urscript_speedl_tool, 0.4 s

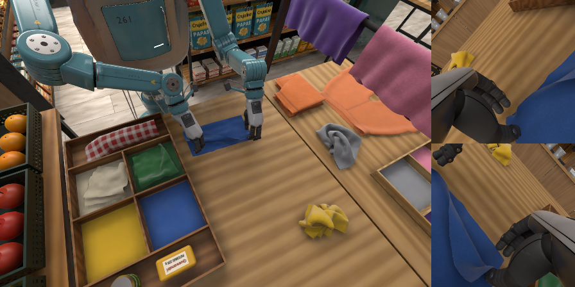R -52 594 377, 0 100 0, 54 0 -84, 33, tips 15 23 124, 21 71 126, 4 71 126. L 151 595 431, 0 100 0, -25 0 97, 30, tips 15 -24 124, 21 -70 125, 4 -69 125. Base. Camera 1379, 3 85 53, 100 -4 0

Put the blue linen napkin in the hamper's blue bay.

speedl(in_tool([-0.004, 0.006, -0.010, 0.00, 0.00, 0.00]), a=5) # right
rq_move(169) # right
set_thumb([0.000, 0.000, 0.000]) # right
set_index([0.000, 0.000, 0.000]) # right
set_middle([0.000, 0.000, 0.000]) # right
speedl(in_tool([-0.003, -0.004, -0.009, 0.00, 0.00, 0.00]), a=5) # left
rq_move(173) # left
set_thumb([0.000, 0.000, 0.000]) # left
set_index([0.000, 0.000, 0.000]) # left
set_middle([0.000, 0.000, 0.000]) # left
set_base([0.000, 0.000, 0.000])
